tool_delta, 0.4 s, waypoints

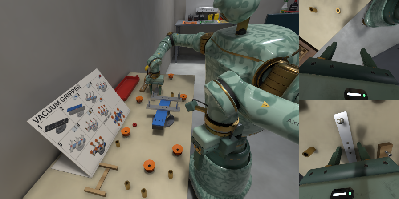R 2 552 911, 0 100 0, -97 0 24, 48. L 140 384 268, 0 100 1, 93 0 38, 74. Base. Camera 566, -4 55 83, 100 7 0

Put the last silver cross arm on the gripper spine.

R500500497500499500452 L500500500 B500500500
